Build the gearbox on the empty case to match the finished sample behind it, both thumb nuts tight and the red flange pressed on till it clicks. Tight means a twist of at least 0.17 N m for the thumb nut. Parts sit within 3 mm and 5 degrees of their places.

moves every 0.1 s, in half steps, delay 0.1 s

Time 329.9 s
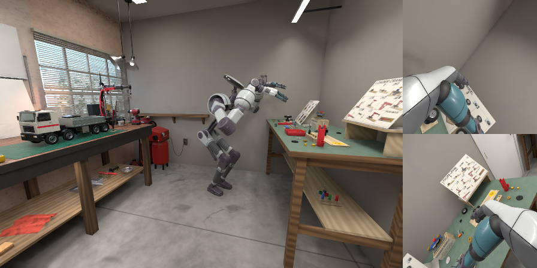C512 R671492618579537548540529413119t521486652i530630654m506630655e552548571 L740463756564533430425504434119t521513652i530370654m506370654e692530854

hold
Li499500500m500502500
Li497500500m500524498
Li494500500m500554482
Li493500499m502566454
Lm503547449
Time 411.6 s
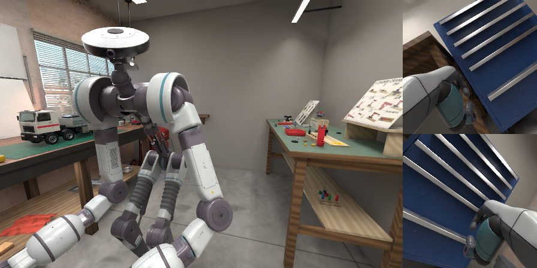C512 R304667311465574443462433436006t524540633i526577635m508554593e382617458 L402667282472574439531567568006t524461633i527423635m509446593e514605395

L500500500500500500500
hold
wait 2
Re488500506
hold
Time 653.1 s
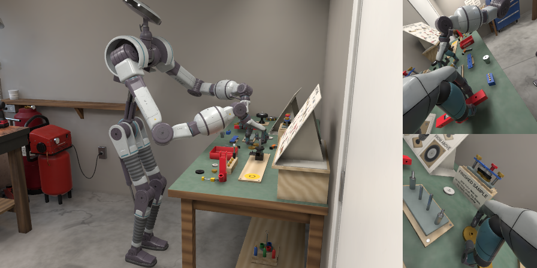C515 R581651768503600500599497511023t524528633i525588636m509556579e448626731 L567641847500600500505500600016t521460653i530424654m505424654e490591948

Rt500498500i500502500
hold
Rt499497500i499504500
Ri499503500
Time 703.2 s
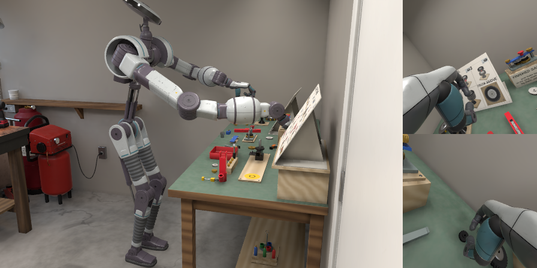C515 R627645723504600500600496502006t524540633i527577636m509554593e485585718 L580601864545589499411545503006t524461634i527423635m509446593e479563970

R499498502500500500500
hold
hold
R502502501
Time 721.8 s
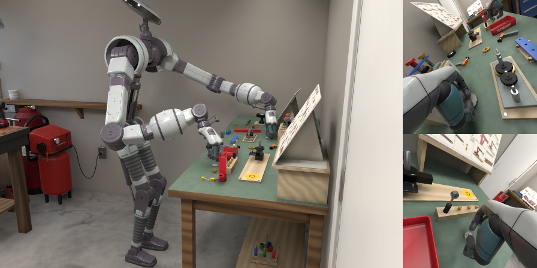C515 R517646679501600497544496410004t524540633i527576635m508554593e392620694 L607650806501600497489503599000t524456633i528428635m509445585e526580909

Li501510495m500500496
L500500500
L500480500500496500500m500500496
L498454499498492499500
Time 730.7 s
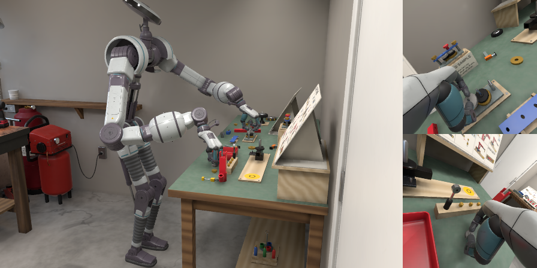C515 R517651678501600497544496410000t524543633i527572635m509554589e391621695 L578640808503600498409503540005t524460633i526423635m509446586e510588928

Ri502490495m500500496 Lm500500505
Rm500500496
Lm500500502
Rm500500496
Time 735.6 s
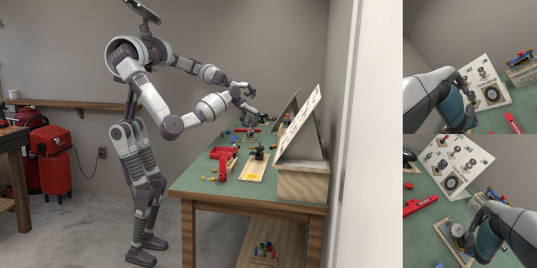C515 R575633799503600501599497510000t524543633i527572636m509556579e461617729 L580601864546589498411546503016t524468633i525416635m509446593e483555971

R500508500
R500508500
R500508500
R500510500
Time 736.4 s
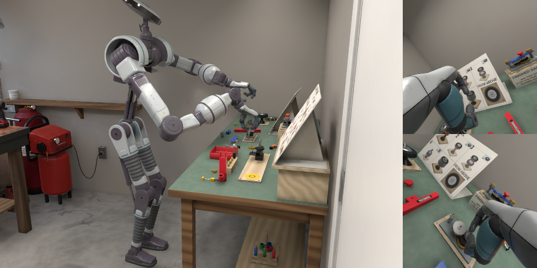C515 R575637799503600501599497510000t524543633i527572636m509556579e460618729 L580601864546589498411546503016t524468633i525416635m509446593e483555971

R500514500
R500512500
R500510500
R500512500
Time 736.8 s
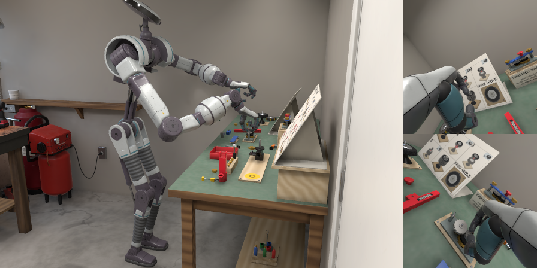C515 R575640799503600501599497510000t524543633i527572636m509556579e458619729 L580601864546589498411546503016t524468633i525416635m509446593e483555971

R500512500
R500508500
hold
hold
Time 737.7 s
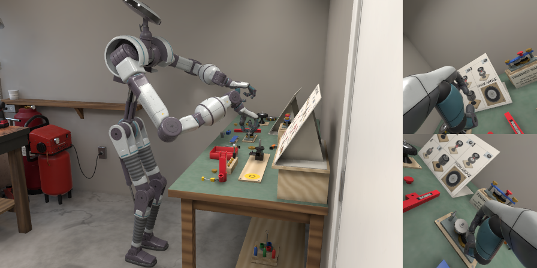C515 R575640799504600501599496510000t524543633i527572636m509556579e458620729 L580601864546589498411546503016t524468633i525416635m509446593e483555971

R500500500
hold
hold
hold
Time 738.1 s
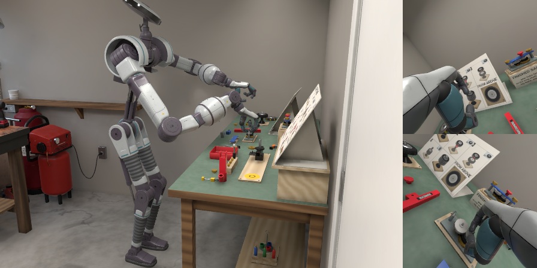C515 R575640799504600501599496510000t524543633i527572636m509556579e458620729 L580601864546589498411546503016t524468633i525416635m509446593e483555971

Rt501508497i501493497
Rt500502499i500498499
Rt500499500i500501500
hold
Rt500498500i500502500
Rt500498500
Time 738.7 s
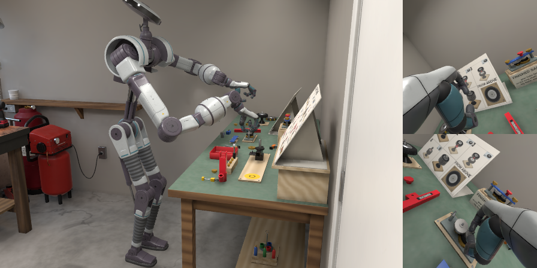C515 R575640799504600501599496510001t524543633i527572636m509556579e458620729 L580601864546589498411546503016t524468633i525416635m509446593e483555971

Rt500496500i499504500
Rt500497500
hold
Ri500501500m500499505
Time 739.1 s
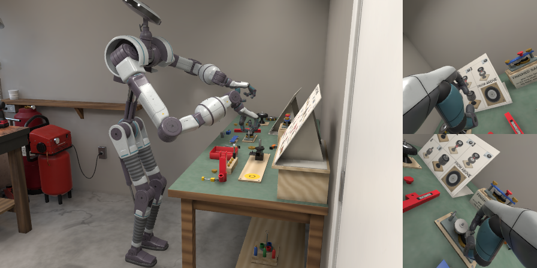C515 R575640799504600501599496510007t524539633i526576636m509556579e458620729 L580601864546589498411546503016t524468633i525416635m509446593e483555971

Rm500498509
Rm500498509
Rt500501500m500500507
R500504500m500500505
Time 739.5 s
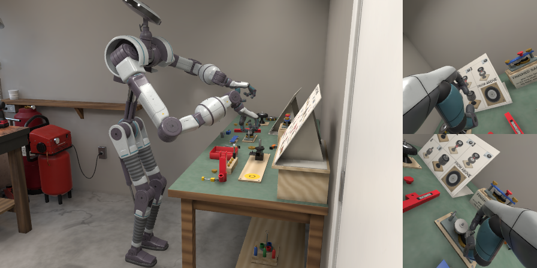C515 R575640799504600501599496510006t524539633i526577636m509554588e458620729 L580601864546589498411546503016t524468633i525416635m509446593e483555971

R500500500m500500504
R500480500
R500456500
R502434501
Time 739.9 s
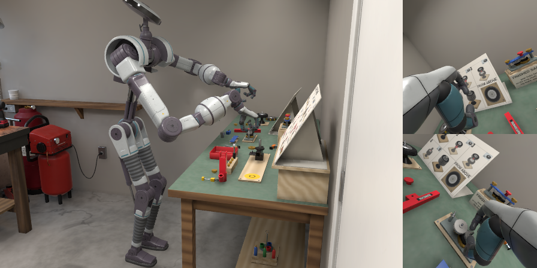C515 R575638799504600501599496510005t524539633i526577636m509554592e458619729 L580601864546589498411546503016t524468633i525416635m509446593e483555971

R498432496t500498500i500502499 L498500493
R488442474501508496500t500495500i499505499 L488500467501502506500
R475460446500518490500i499505500 L477500437501504508500
R463480416503526484500 L467498408502506510500
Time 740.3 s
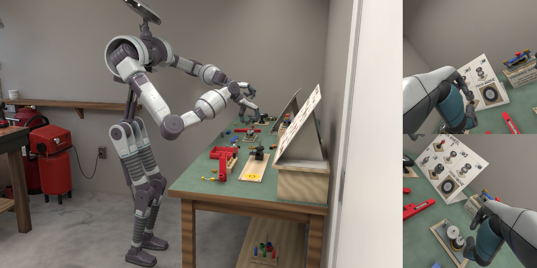C515 R573625796506600501600494507010t524536633i526580635m509554592e461617728 L578601861544590498410544504016t524468633i525416635m509446593e484557970

R454494398504530480500e415528443 L461498393502506507500e556572435
R449502391505532478500e402528443 L458498388501508506500
R451502393505534478500e400526452 L456498389499508502500
R451502393502534478500e399524459 L457498392497506497500
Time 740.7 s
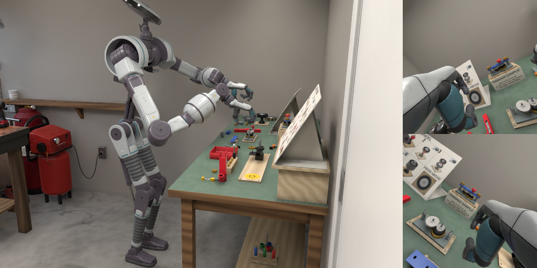C515 R565623776520598502597480485013t524535633i526582635m509554592e445622717 L570600839539592496409540509016t524468633i525416635m509446593e494570958

R451504393502534478500e399520466 L457502392495506496500
R451506393502534478500e398518470 L455504391495508496500
R451502393502534478500e401514476 L457510392496508499500
R449506391502534478500e402514481 L458526393496508505500
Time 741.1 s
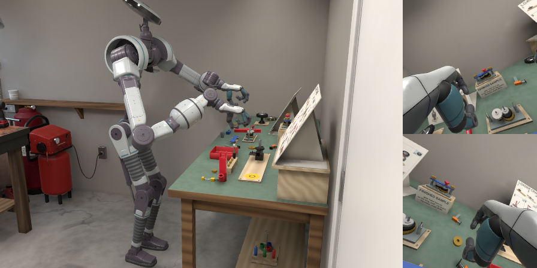C515 R556623754535594498586467462013t524535633i526582635m509554593e425626710 L561601817541591491410542512016t524468633i525416635m509446593e503584941

R451504393502534478500e406510485 L463538400497510510500
R454504392501534486500e421504489 L468558409500510518500
R454502392502536491500e438500491 L474574422504508524500
R455502391504536495500e451498491 L481592438508508528500
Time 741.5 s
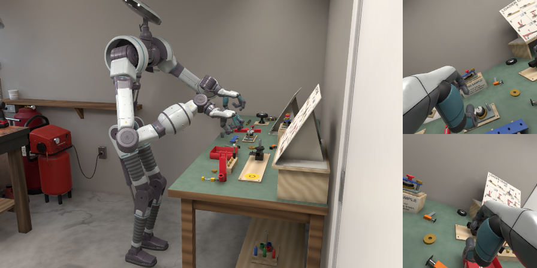C515 R546623731545589491571459443013t524535633i526582635m509554593e406628706 L554610797532594488407533518016t524468633i525416635m509446593e508596923

R457504392504534498500e459498493 L488604454513508531500
R458500390506534505500e475496490 L494604469515508533500
R458500390508534512500e489492488 L498600477513508531500
R459502389510536516500e501490486 L500586490510506526500
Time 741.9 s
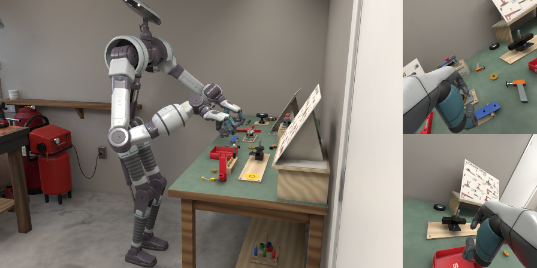C515 R536624706540590484553463424013t524535633i526582635m509554593e396627703 L550634788507600497404508525016t524468633i525416635m509446593e509603910

R461500390512536517500e511488483 L501564496506504515500
R459502392513534519500e517488483 L500536500502502507500
R459504392515534520500e518488484
R461508390515534520500e523488485
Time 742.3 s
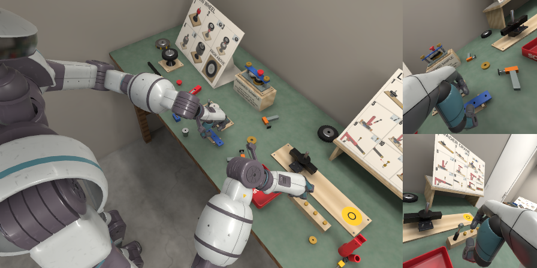C554 R575727349528595512593475474013t524535633i526582635m509554593e482727256 L511745429500600500418500443016t524468633i525416635m509446593e391706473

R560516402494536524500e526488508
R554538406494536524500e520492510
R552550416496534524500e518494514
R542572434496532524500e512502522
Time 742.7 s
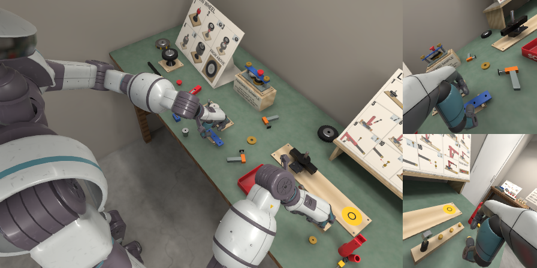C554 R587733327512599504586491450013t524535633i526582635m509554593e487725258 L511745429500600500418500443016t524468633i525416635m509446593e391706474

R530584452496530522500e508508530
R518580472496522514500e500510528
R510562488496514508500e496508520
R500538498
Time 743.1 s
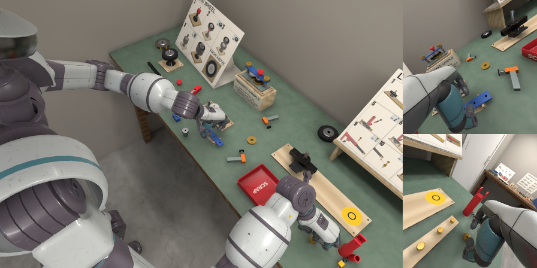C554 R591747320501600501578500438013t524535633i526582635m509554593e487726262 L511745429500600500418500443016t524468633i525416635m509446593e390706474

hold
R500500500
R500500500500500500500
L502502498
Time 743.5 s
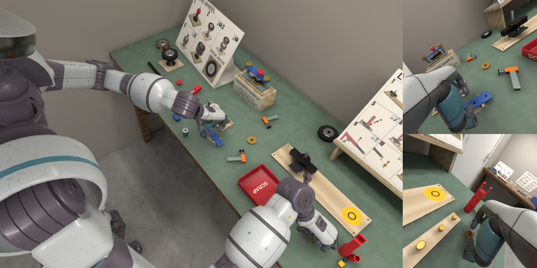C554 R591750320500600500577500436013t524535633i526582635m509554593e487727263 L511745429500600500418500443016t524468633i525416635m509446593e390706473

L502506494500498500500
L502512492
L500516494
L500518498
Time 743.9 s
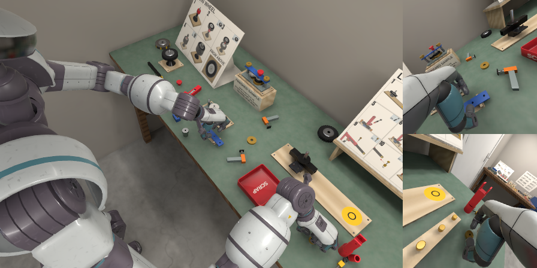C554 R591750320500600500577500436013t524535633i526582635m509554593e487727263 L511747428500600500418500442016t524468633i525416635m509446593e391707473

L500518500
L500516500
L500510500
hold
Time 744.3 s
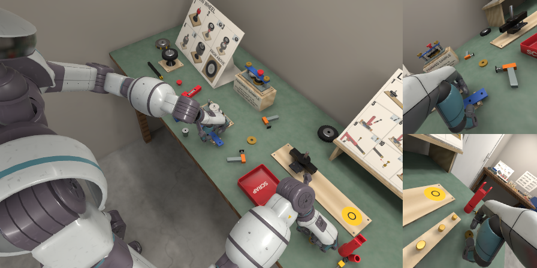C554 R591750320500600500577500436013t524535633i526582635m509554593e487727263 L511750428500600500418500442016t524468633i525416635m509446593e390708472

L500502500
hold
hold
hold
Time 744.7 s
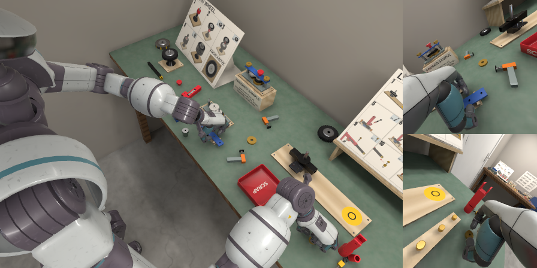C554 R591750320500600500577500436013t524535633i526582635m509554593e487727263 L511750428500600500418500442016t524468633i525416635m509446593e390709471

Lt500498500i500502500
Lt500495500i501506500
Lt500491500i501509500
Lt500490500i501510500
Li501505500
Lt500501498i501504497m500500499
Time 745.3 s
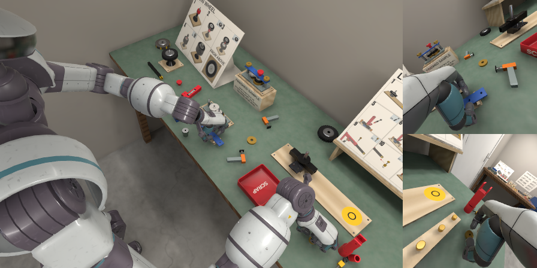C554 R591750320500600500577500436013t524535633i526582635m509554593e487727263 L511750428500600500418500442008t524462634i526422636m509446593e390708471

Lt501496495i502509494m500500497
Lt501490493i502513492m500501496
Lt502487494i502512494m500500496
Lt502485494i503514494m500500496
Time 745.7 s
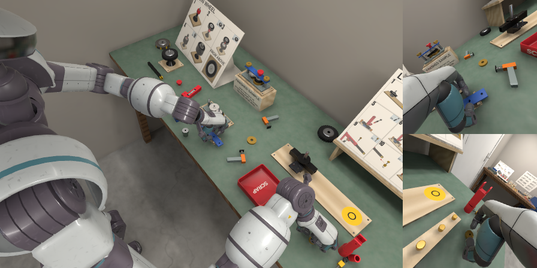C554 R591750320500600500577500436013t524535633i526582635m509554593e487727263 L511750428500600500419500442009t524464633i527423635m509446590e390709471

Lm500500496
Li502514494m500500496
Lm500500496
L500494500
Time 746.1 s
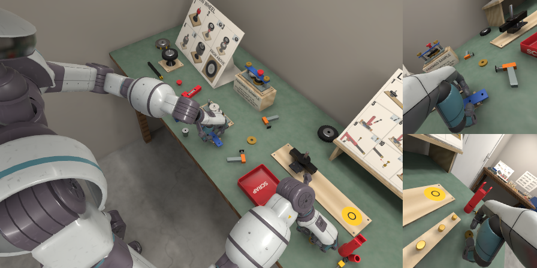C554 R591750320500600500577500436013t524535633i526582635m509554593e487727263 L511750428500600500419500442008t524464634i528424636m509446585e390709471

L500472502m500500496
L500444504502500496500
L502418510504500488500e500476522
L502408520506500482500t502484493m500498499e490472528
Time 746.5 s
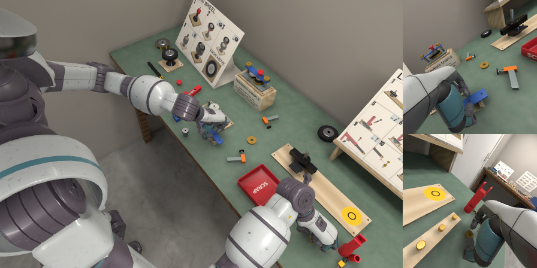C554 R591750320500600500577500436013t524535633i526582635m509554593e487727263 L511745429501600500419501442009t524464634i526424636m509446580e391707472

L506414544506500482500e482468532
L510432566506500488500e480464534
L518462586502500500500e486460534
L522488596498500510500e496462530
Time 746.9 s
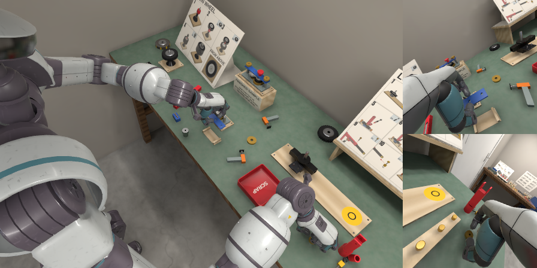C554 R591750320500600500577500436013t524535633i526582635m509554593e487727263 L513728437512599505419513442009t524464634i526424636m509444579e388701479

L522516592494500516500e502470522
L518534576492500518500e506482512
L512542546494500512500e504494502
L504542520498500506500
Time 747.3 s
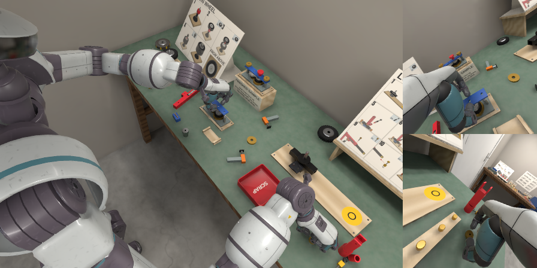C554 R591750320500600500577500436013t524535633i526582635m509554593e487727263 L517731456501600501418501442009t524464634i526424636m509444579e388694483

L498528502500500502500
hold
hold
L500502500
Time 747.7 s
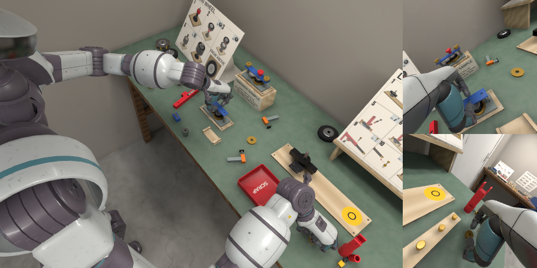C554 R591750320500600500577500436013t524535633i526582635m509554593e487727263 L517735457500600500418500442009t524464634i526424636m509444579e388695483

hold
hold
L502498500502498502500
L504496500504496504500
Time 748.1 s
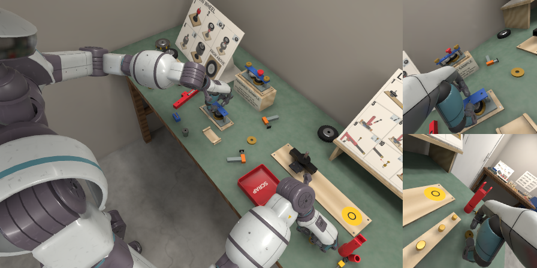C554 R591750320500600500577500436013t524535633i526582635m509554593e487727263 L517735457500600500418500442009t524464634i526424636m509444579e388695482

L506498500
L502504500
L500508500
L498508500
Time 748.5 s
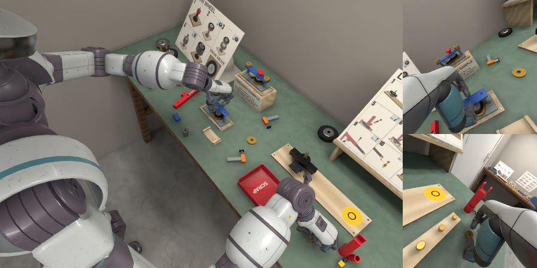C554 R591750320500600500577500436013t524535633i526582635m509554593e487727263 L518735457498600502419499441009t524464634i526424636m509444579e390696482

L500506500
L500506500
L500508500
L500510502
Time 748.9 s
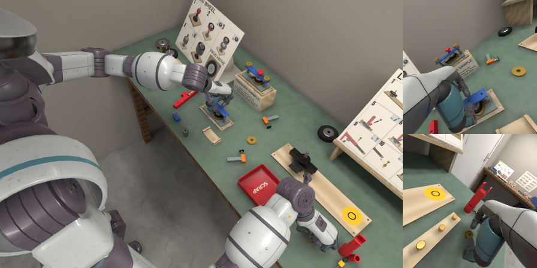C554 R591750320500600500577500436013t524535633i526582635m509554593e487727263 L518737457498600502419499441009t524464634i526424636m509444579e390696482

L500510502
L500510500
L500512500
L500514500
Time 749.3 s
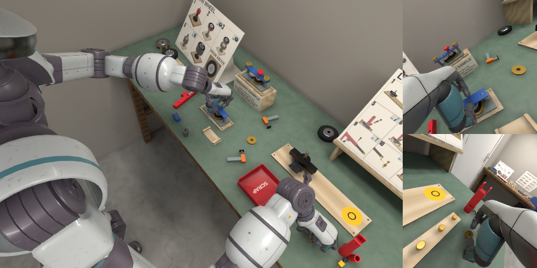C554 R591750320500600500577500436013t524535633i526582635m509554593e487727263 L517739457498600502419499441009t524464634i526424636m509444579e389697481

L500512500
L500510500
L500510500
hold
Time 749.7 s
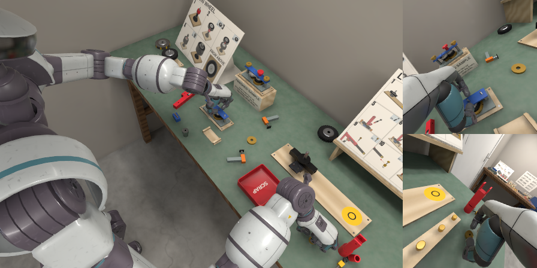C554 R591750320500600500577500436013t524535633i526582635m509554593e487727263 L517741457498600502419500441010t524464634i526424636m509444579e389698481

L500500500
hold
hold
hold
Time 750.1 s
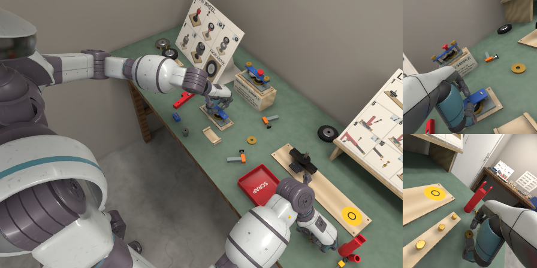C554 R591751320500600500577500436013t524535633i526582635m509554593e487727263 L517741457498600502419499441010t524464634i526424636m509444579e389698481

hold
hold
hold
R502506498
R502510496
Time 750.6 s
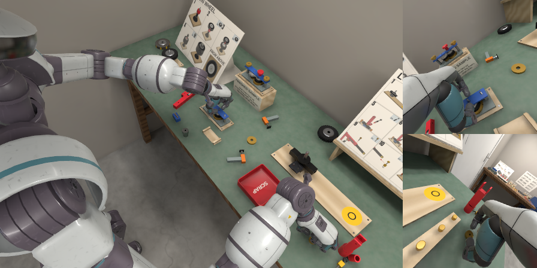C554 R591750320500600500577500436013t524535633i526582635m509554593e487727263 L517741457498600502419499441010t524464634i526424636m509444579e389698481

R502512496
R500512498
R500512498
R500512500
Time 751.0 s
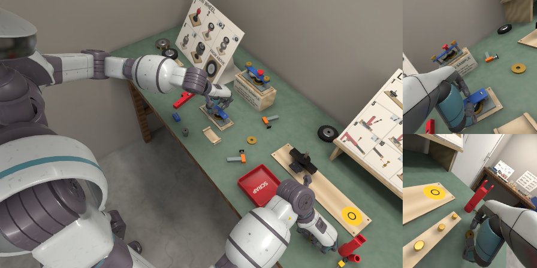C554 R591752319500600500577500436013t524535633i526582635m509554593e486727263 L517741457498600502419499441010t524464634i526424636m509444579e389698481

R500512500
R500512500
R500512500
hold
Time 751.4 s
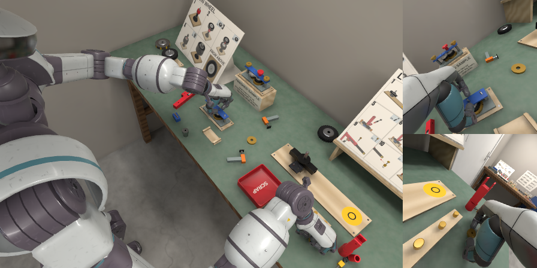C554 R591755319500600500577500436013t524535633i526582635m509554593e485728263 L517741457498600502419499441009t524464634i526424636m509444579e389698481

R500500500 L500500500
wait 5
Lt502485493i502513493m500500499
R500500502t500504500i500496500 Lt501493497i501506497
Rt500505500i501495500 Lt500501500i500501500m500500501
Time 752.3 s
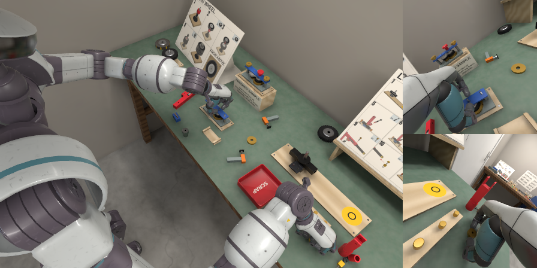C554 R591755319500600500577500436013t524535633i526582635m509554593e485728263 L517741457498600502419499441010t524464634i526424636m509444579e389698481

Ri501495500 Li500499500m500500501
Rt500498500i500499500 Lt500501500
Rt501505497i501494497m500500498 Lt500501500i500498500
Rt502512495i502488494m500499496 Lt500503500i499495500m500501505
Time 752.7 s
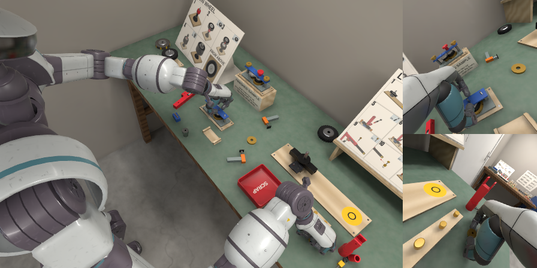C554 R591755319500600500577500436009t524537633i526579636m509554593e485728263 L517741457498600502419499441011t524465634i526423636m509444579e389698481

Rt502516493i503485492 Lt500501500m500502509
Rm500500496 Lm500502509
Rt502516494i503485493m500500496 Lt500499500m500500507
Rt502515494m500500496 Li500500499m500499505
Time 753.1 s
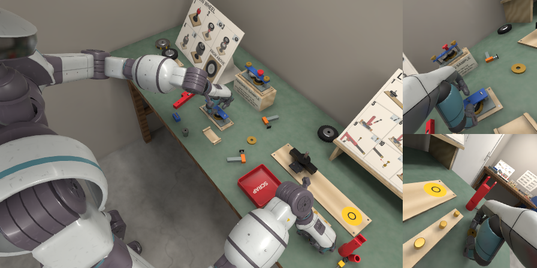C554 R591755319500600500577500436006t524539632i527577634m509553588e485728263 L517741457498600502419499441013t524466634i526418636m509446588e389698481

Rm500500496
Rm500500496
hold
R498482500m500501497 L500486500
